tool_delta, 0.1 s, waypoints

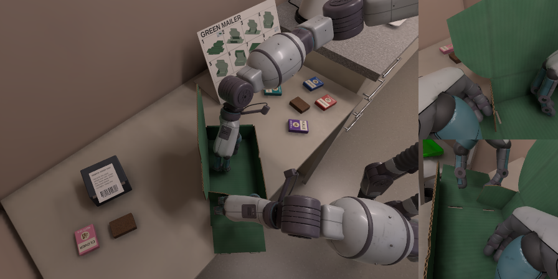R 77 800 502, 15 98 9, -49 15 -86, 46, tips 21 24 153, 30 91 155, 6 90 154. L 90 772 326, 1 89 45, 100 -3 5, 46, tips 21 -25 153, 30 -92 155, 6 -91 154. Base. Camera 1628, 0 81 59, 100 0 0

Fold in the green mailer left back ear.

R498498509502501502505t500500500i500500500m499509503 L529506516501495502499t500500499i500502500 B500500500
